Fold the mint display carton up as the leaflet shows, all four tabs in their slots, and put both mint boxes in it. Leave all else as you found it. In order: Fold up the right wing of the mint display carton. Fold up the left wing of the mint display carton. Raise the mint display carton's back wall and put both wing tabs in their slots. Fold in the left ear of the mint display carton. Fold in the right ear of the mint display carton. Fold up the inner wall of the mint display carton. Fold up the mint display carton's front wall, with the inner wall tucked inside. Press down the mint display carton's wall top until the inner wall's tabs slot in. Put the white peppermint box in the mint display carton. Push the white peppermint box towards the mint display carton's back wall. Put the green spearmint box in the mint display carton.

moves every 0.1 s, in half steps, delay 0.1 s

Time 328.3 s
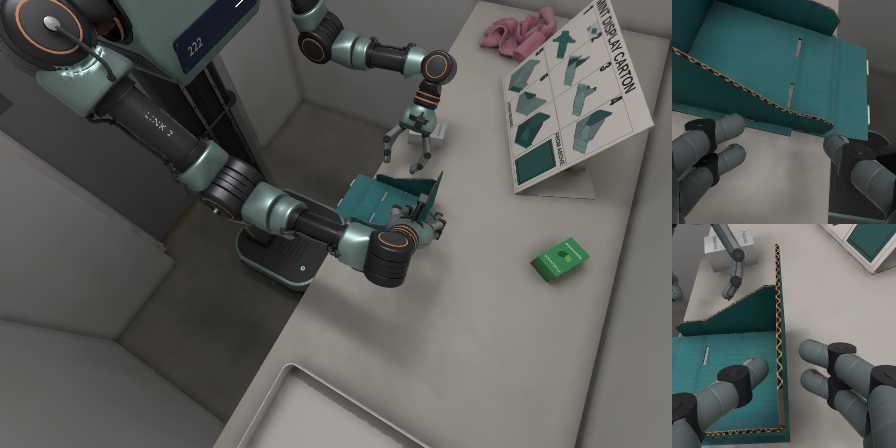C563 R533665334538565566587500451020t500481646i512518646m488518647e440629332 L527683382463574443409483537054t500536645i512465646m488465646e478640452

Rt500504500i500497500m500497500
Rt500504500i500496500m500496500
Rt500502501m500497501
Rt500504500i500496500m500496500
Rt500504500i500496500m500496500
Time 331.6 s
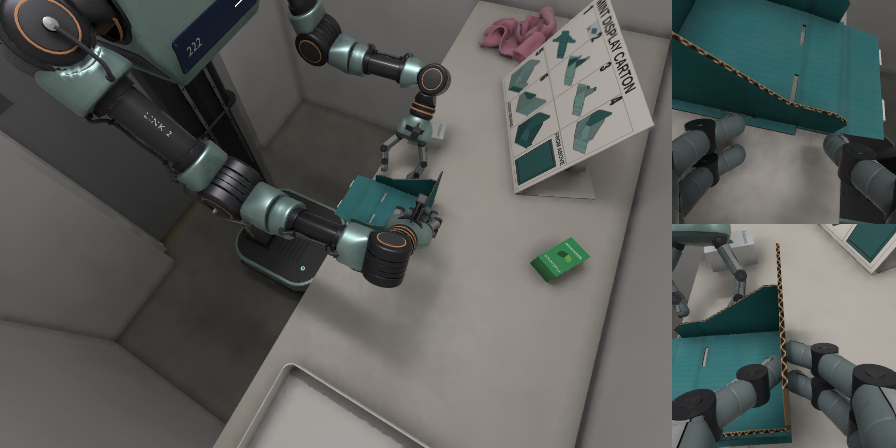C563 R532665334538565566587499450000t500493644i512507646m488508646e440629332 L525691378465573442407482534053t500536645i512465646m488465646e474641450

L483500489492464502500t500497500i500503500m500503500
L488498491492458502500t500497500i500503500m500503500
L492498489494456501500t500496500
L493498488495456503500t500490498i500507499m500507499
L496498489496456505500t500483495i500512497m500512497
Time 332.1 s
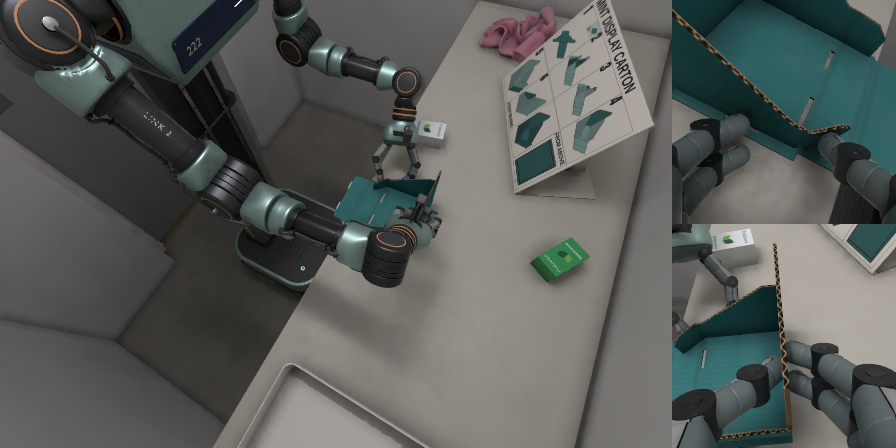C563 R532665334538565566587499451000t500493644i512507646m488508646e440629332 L522691375488569429402482499045t500531646i512469646m488469646e458643455

L499498489498458505500t500484495i500512497m500512497
L501498493500460509500t500492498i500506499m500505499
L500498496503464510500t500495500i500508499m500503500
L500498496504468511500t500496500i500508499m500503500
L501498497503468514500t500495500i500507499m500505500
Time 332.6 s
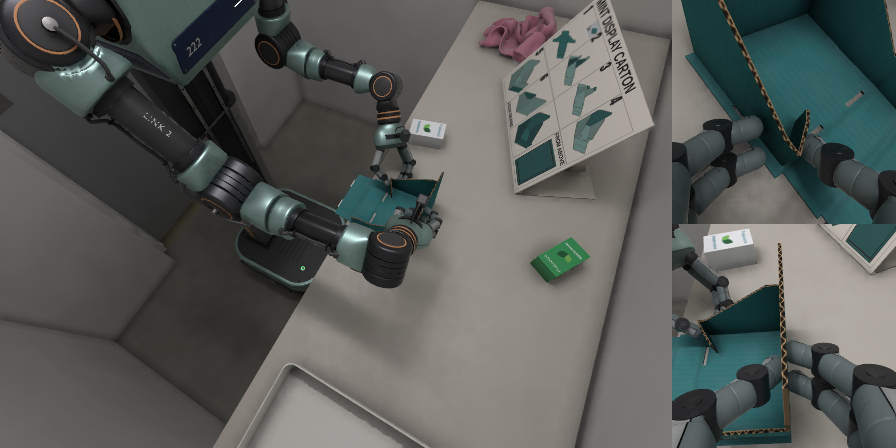C563 R533665334538565566587499450000t500494644i512508646m488508646e440629332 L522691373510569429411474463022t500518643i512479645m488481644e446642452

L504498498503470521500t500493499i500507499m500506500
L504498498503470530500t500492498i500507499m500506499
L506500499500474537500t500491498i500507499m500506499
L505502502498476538500t500491497i500508498m500506498
Rt500519490i500484492 L506504503501472536500t500492497i500508498m500507498
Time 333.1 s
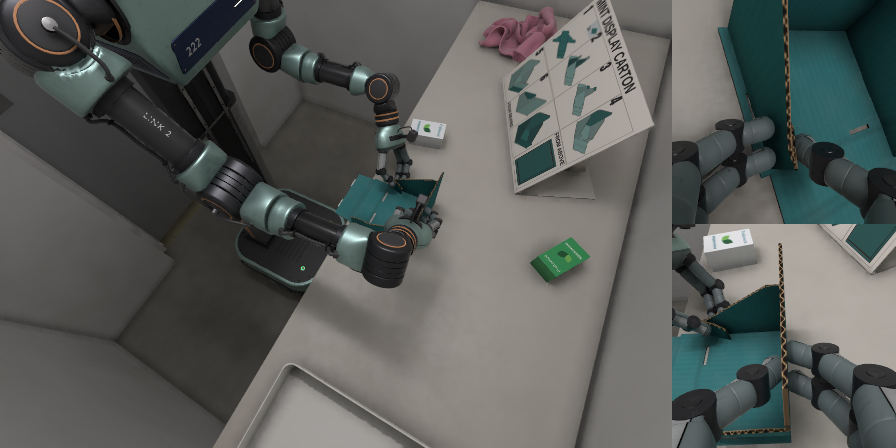C563 R533665334538565566587499450000t500494644i512508646m488508646e440629332 L524691373510573433434454441006t500511642i512487644m488488644e449642450

L505504504506470531500t500490496m500508498
L502502504505482518500t500488495
L501502502504494507500t500486494i500503500m500511497
Lt500485494m500512496
Lt500484493i500503500m500513495
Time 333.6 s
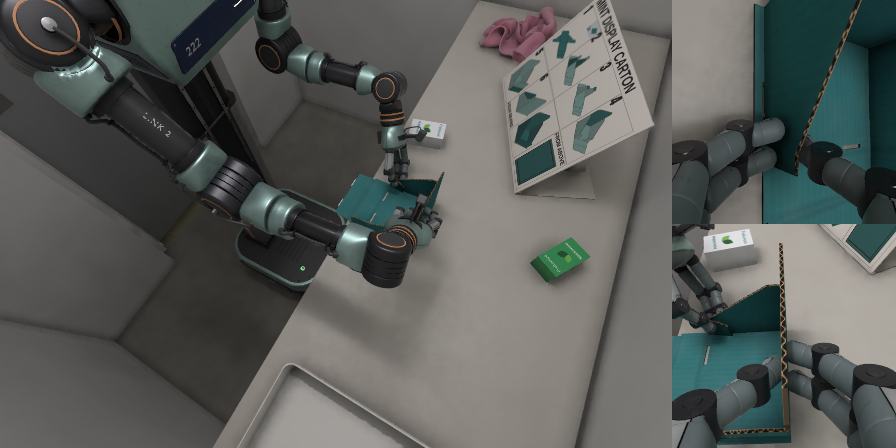C563 R532665334538565566587499450000t500494644i512508646m488508646e440629332 L524692373507577437454446429005t500512643i512492643m488488645e450642448

Lt500483492i500504499m500515494
Lt500482491i500505498m500516493
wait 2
L502502499495522482500t500491496i500502500m500508497
L502500499492544461500t500500499i500500501m500500501
L498500501494552447500t500502500i500499500m500498500
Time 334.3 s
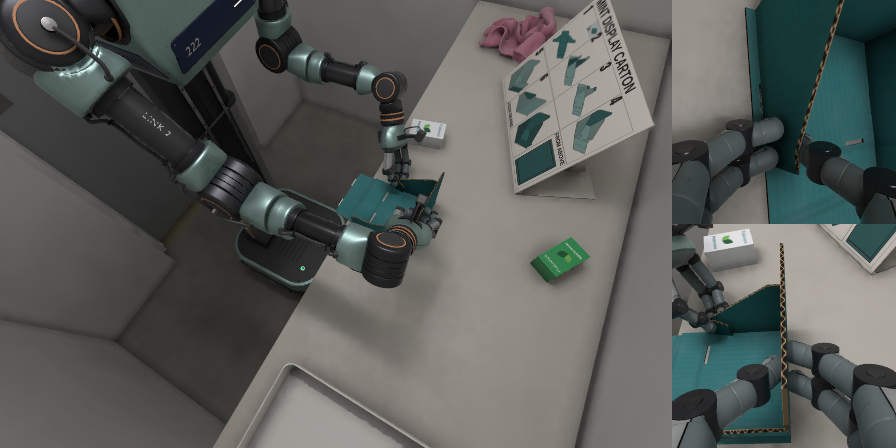C563 R532665334538565566587499450000t500494644i512508646m488508646e440629332 L525692373507575435441451436005t500512644i512491644m488490644e451642449

L493500504495552441500t500501500i500502499
L489498506494556451500t500501500i500501498m500497500
Rt500514493i500487494m500488495 L491494509493556470500t500499499i500504498
R497502504t500505498i500496498m500496498 L497484511496544484500t500508500i500494499m500489501
R498498505t500499500i500501500m500501500 L499470510498528492500t500505499i500497499m500492501
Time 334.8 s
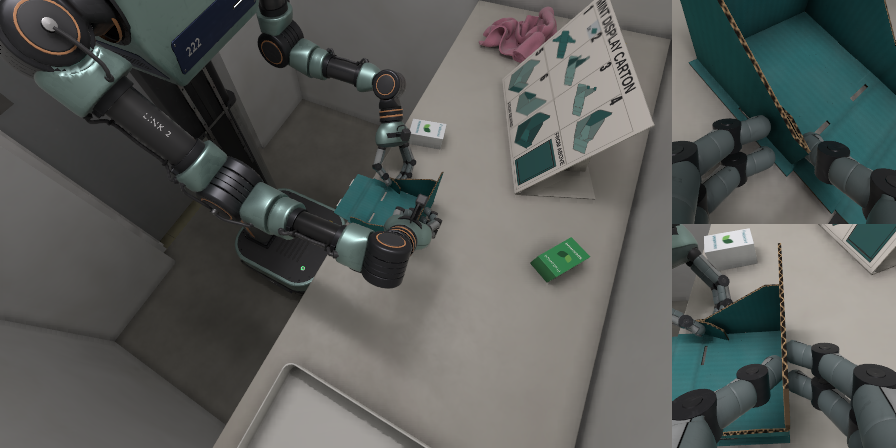C563 R532665334538565566587499450000t500493645i512508646m488508646e440629332 L523691375503569427405480478018t500519645i512482646m488486645e451642455

R497496504t500498500i500502500m500502500 L498452508500516496500t500513500i500488500m500485502
Rt500500499i500499500m500500499 L495442507t500521499i500478500m500482501
Rt500499500i500501500m500501500 L495448503t500516500i500483501
R497496499t500497500i500503500m500504500 L497458499t500507500i500491501
R492488490t500485500i500513500m500514500 L499460498t500500501
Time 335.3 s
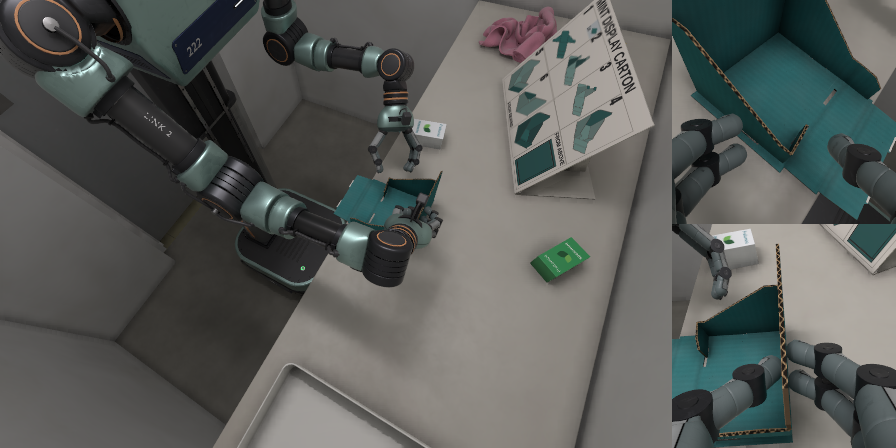C563 R532665334538565566587500451002t500491645i512510646m488510646e440629332 L523678376498569427402483487060t500540645i512462646m488465646e454643457

R486476478t500485500 L500460500
R478462464t500489500m500509500 L498462501i500501500
R467458456501500502500t500497501m500503501 L503462501501504497500t500496500i500504500m500504500
R446480456502506517500t500497501i500504501m500503501 L532458496504516495500i500503500m500503500
R426516465502512533500t500495500i500506500m500505500 L560456490508528493500t500490498i500507499m500508499
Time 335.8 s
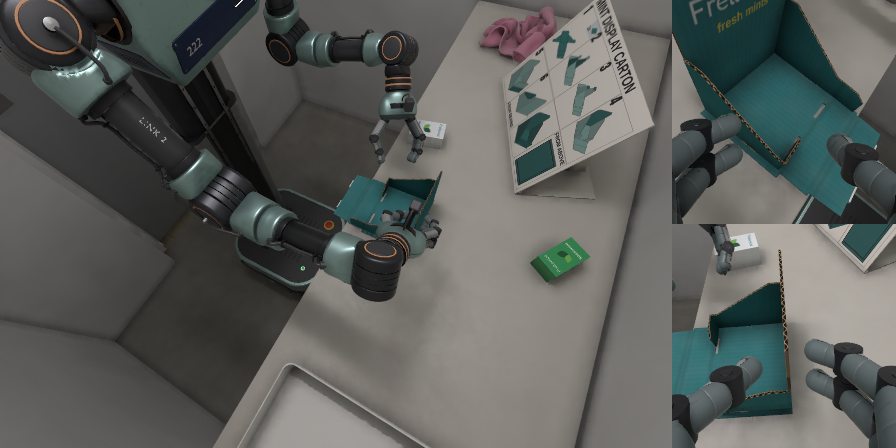C563 R524658325536566566586505449030t500476646i512523646m488523647e436629325 L525667376495570429402485492055t500537645i512464647m488465646e460643455

R424544482498514533500t500494500m500505500 L576452488502536487500t500495500i500505500m500505500
R431560503492514523500t500497500i500503500m500503500 L575454487494540485500t500496500i500505500m500505500
R440566528489512508500t500495500i500505500m500505500 L570468478490542485500t500497501i500504501m500504501
R445570541491508500500 L566478466486544487500t500496500i500504500m500504500
R444556535t500493500i500507500m500507500 L547490452487542493500t500496500i500505500m500504500
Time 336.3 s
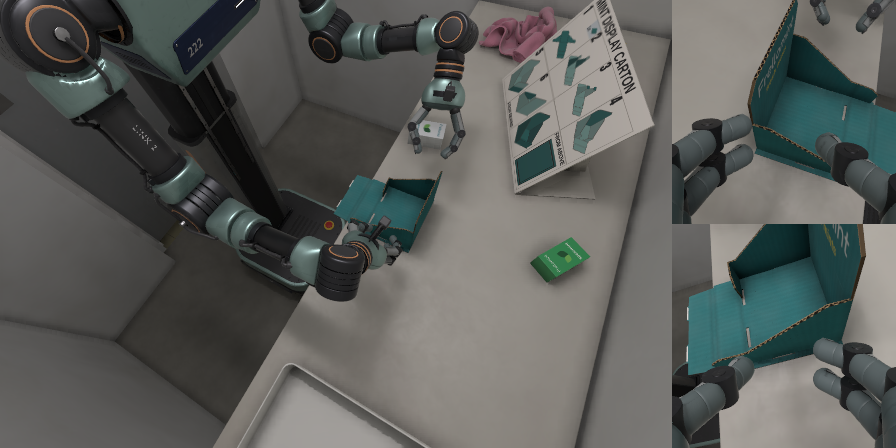C563 R508672326531575558577515439043t500469646i512529646m488529647e423636329 L544658370479569430403496526042t500530645i512470647m488471647e485637449

R439542522503498501500 L531498440490540499500t500495500i500505500m500505500
R449530512505498502500 L514500447494532501500t500499500i500501500m500501500
R476512502 L503498476498514501500t500493499i500505499m500505499
R492500502 Lt500498500i500502500m500502500
Lt500495499i500504499m500504499
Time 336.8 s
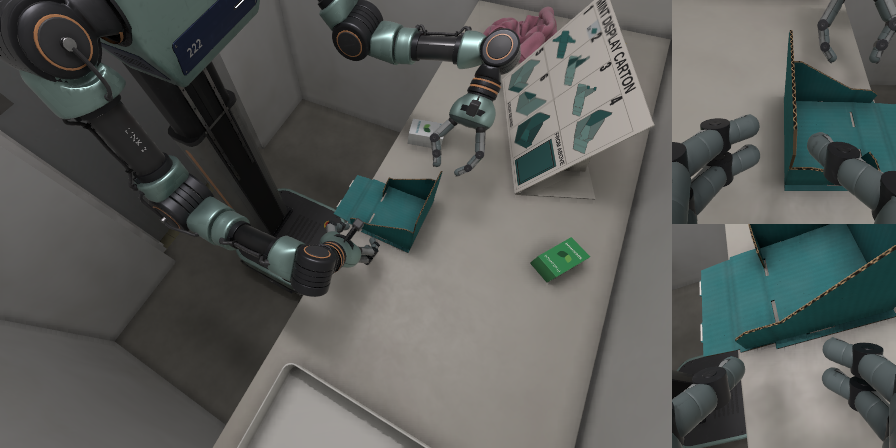C563 R497681330531575559577517439054t500464646i512535646m488535647e410640334 L549657359461564434414499551029t500523645i512477646m488477646e502626435

Lt500501501i500499501m500499501
Li500500501m500499501
L496502497t500499501i500503501m500502501
R496498497 L482516485500496500500t500496499i500503499m500503499
R494498497500498500500 L468532474500494500500t500497500i500504500m500504500
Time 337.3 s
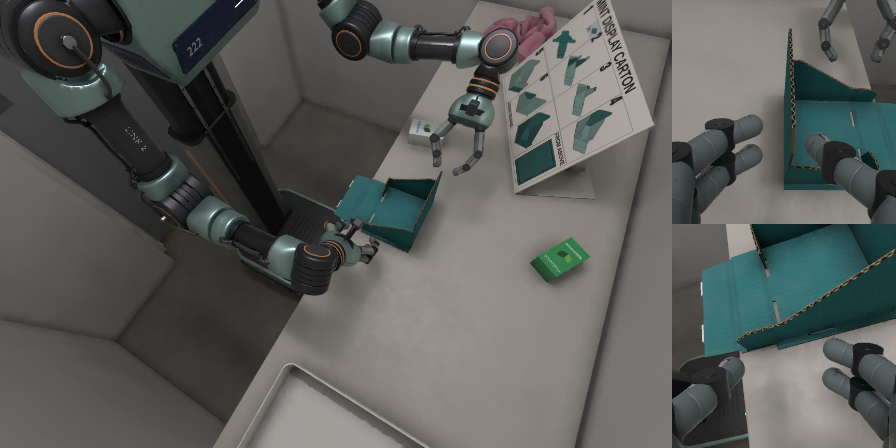C563 R497681330530575559577517439054t500464646i512535646m488535647e410640334 L549658359461564434413500550027t500522646i512478647m488478647e501626435

R491498496 L469532472t500499500i500502500m500501500
R494498497500498500500 L479524475500498500500t500494498i500506499m500505499
R495498496 L490514485t500497500i500503500m500503500
R497498495500498500500 Lt500496500i500505500m500505500
R495500496 Lt500498501i500504500
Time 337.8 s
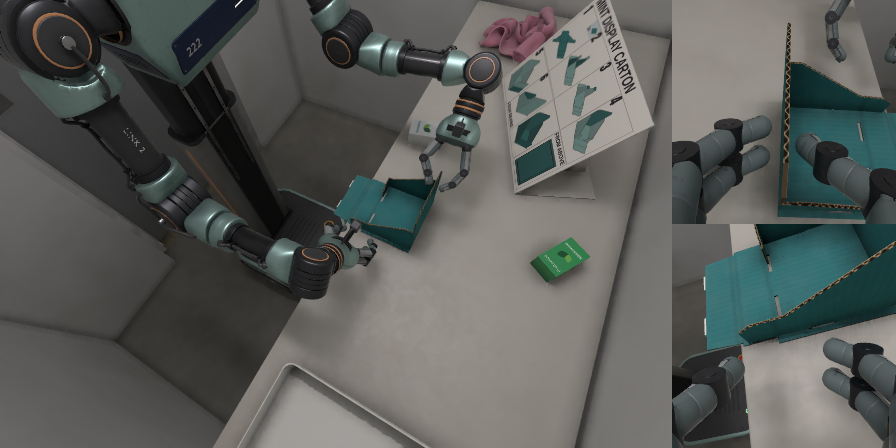C563 R496681328529575560579517441054t500464646i512535646m488535647e409640332 L544664353463564433412499548016t500517645i512484647m488483646e496628432

R494500497500498500500 Lt500497501i500505500m500504500
Lt500496500i500505500m500505500
Lt500495500i500505500
L498494501t500495500i500505500m500505500
L496490500t500496500i500505500m500505500
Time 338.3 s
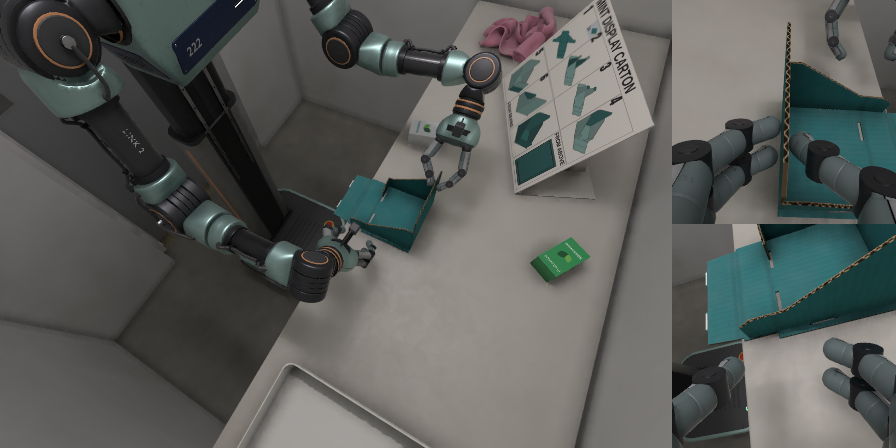C563 R495681328528575560579517441054t500464646i512535646m488535647e409640331 L543664353463564433412499548005t500511645i512490647m488489647e496629432

L492490489t500495500i500505500m500505500
L485494476t500501500i500500499m500505500
L484496470t500492496i500506497m500505497
L484498470t500484491i500512494m500511494
L489504481t500477487i500516492m500515492
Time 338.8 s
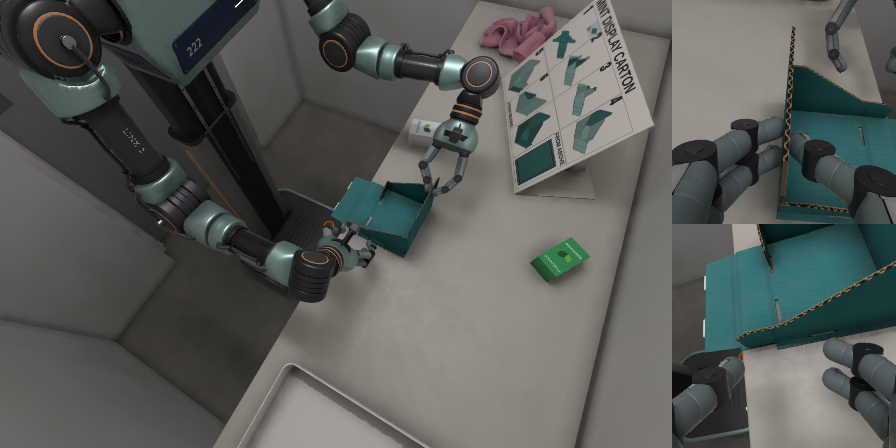C563 R495681328528575560579517441054t500464646i512535646m488535647e409640331 L541663347463564433412499548000t500509645i512493646m488493646e494628429

R499502503 L495510496t500479488
R499520503 L496508505
R499536503 L493508508t500480489m500515492
R499534503
R498522501
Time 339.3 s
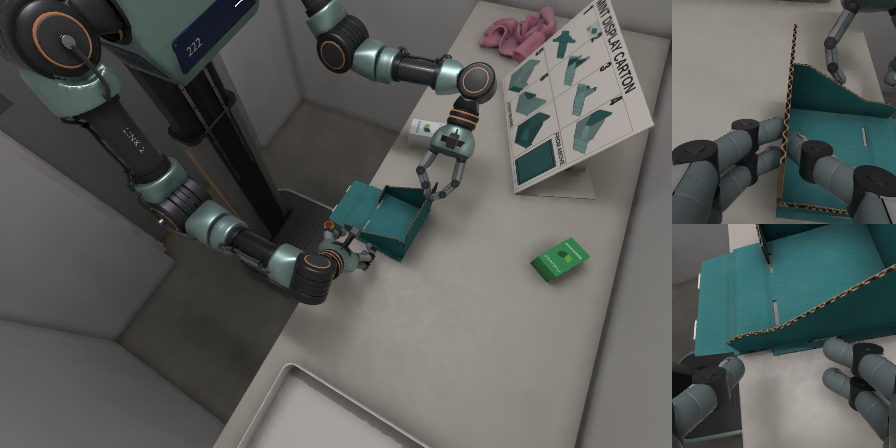C563 R495686328528575560579517441054t500464646i512535646m488535647e410640332 L540664346463564432412500548000t500508644i512494646m488493646e493628427

R498510501
hold
hold
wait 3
R499496503
hold
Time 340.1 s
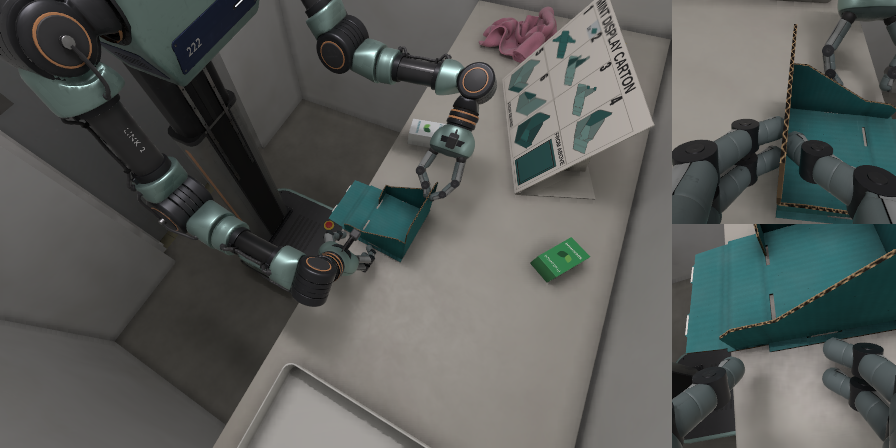C563 R495689328529575560579517441054t500464646i512535646m488535647e410640332 L540664346463564432412500548000t500508644i512494646m488493646e493628427

hold
R498498501
hold
R499500503500502500500
R502512517500506500500
R507522530502514499500t500501500m500499500
R506516531504522498500t500504500i500497500m500497500
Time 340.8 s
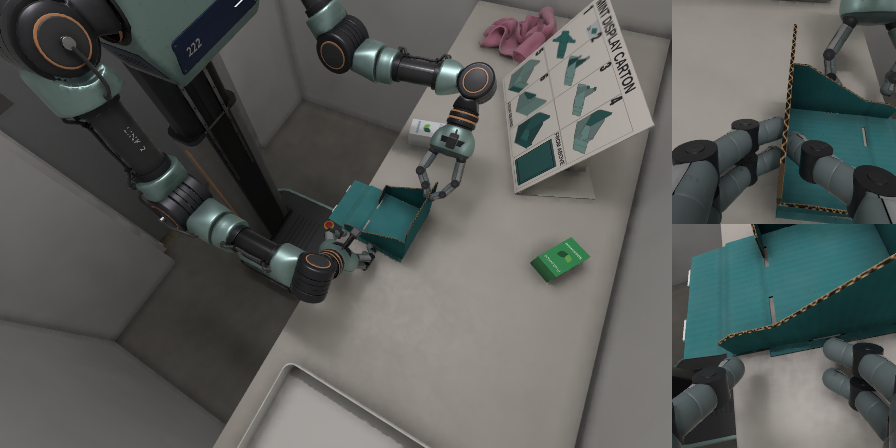C563 R496691331532574559576517437054t500464646i512535646m488535647e409641336 L540664346463564432412500548000t500508644i512494646m488493646e493628427

R504502525504530495500t500502500i500498500m500498500
R503498519503536494500t500503500i500497500m500497500
R504498516503540494500t500503500i500497500m500497500
R504498516506544494500t500505499
R505498513507544496500t500512497i500492498m500492498
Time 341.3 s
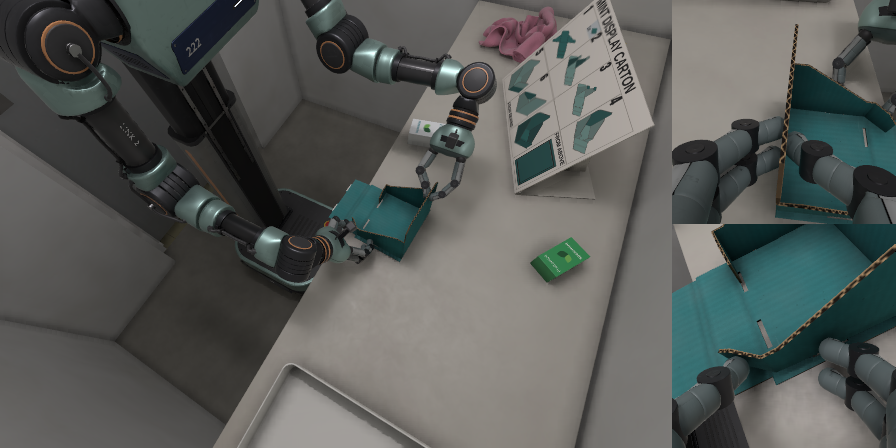C563 R498692336554570547551518416046t500468645i512531647m488531647e397642346 L540664346463564432412500548000t500507644i512494646m488493646e493628427

R506498511506542499500t500520494i500485496m500485496
R508498507505542502500t500521494i500484496m500484496
R507500505505540504500t500511497i500490498m500492499
R506500503507536508500t500506499i500491499
R505498502509534509500t500506499i500490499m500497501
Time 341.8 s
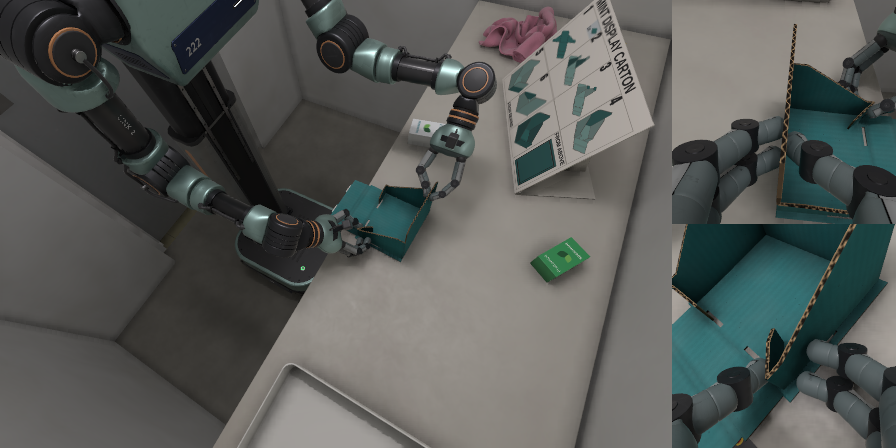C563 R500692337566570528515524404018t500484642i512522645m488516644e391642358 L540664346463564432412500548000t500507644i512494646m488493646e493628427

R506498499512530509500t500507499i500490499m500496500
R505500497517530514500t500508498i500491498m500494499
R505500497524530519500t500509498i500490498m500494499
R504500495532526517500t500509497i500491498m500493498
R503502494535524515500t500510496i500491498m500494498
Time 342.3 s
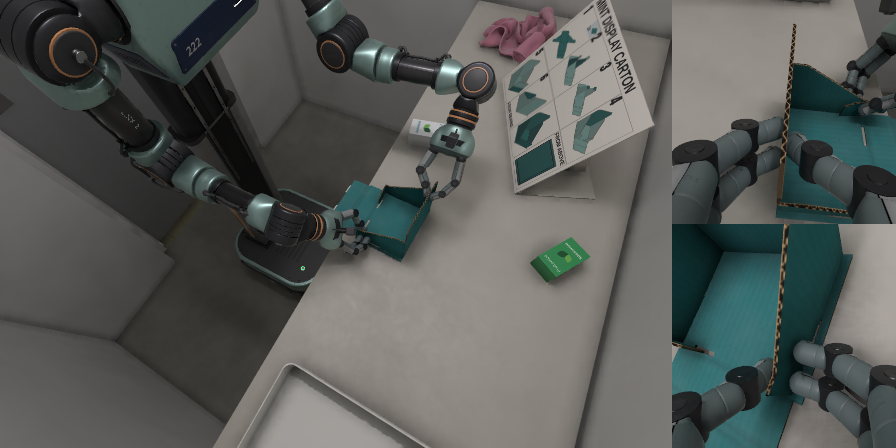C563 R501692336564574523484542411006t500489642i512513644m488511644e394642360 L540664346463564432412500548000t500507644i512494646m488493646e493628427

R502504495531528519500t500511495i500492498m500492497
R500504496524528523500t500513494i500494499m500490497
R499504498515518515500t500515493
Rt500516492m500487495
R499504498503502501500t500517491m500486494
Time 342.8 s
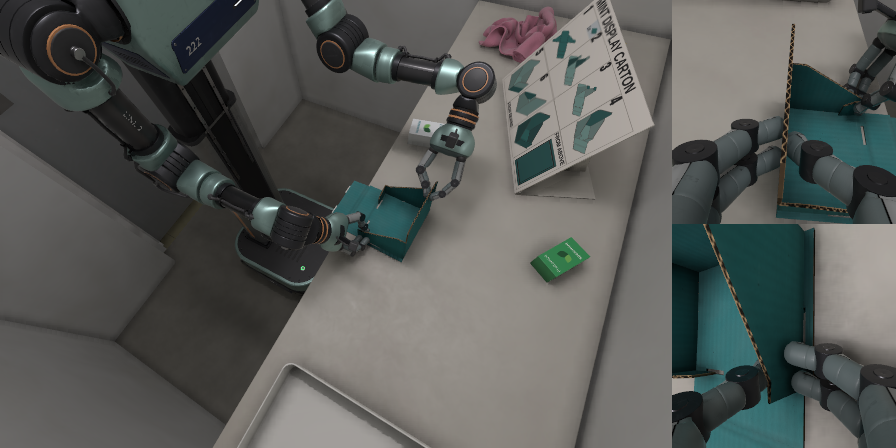C563 R501692335559577525462554425006t500488643i512508643m488512644e397642358 L540664346463564432412500548000t500507644i512494646m488493646e493628427

hold
hold
R500502500484480488500t500514494i500498500m500489496
R499500503469458476500t500505498i500499500m500496499
R497498506456450469500t500499500i500500499m500502500
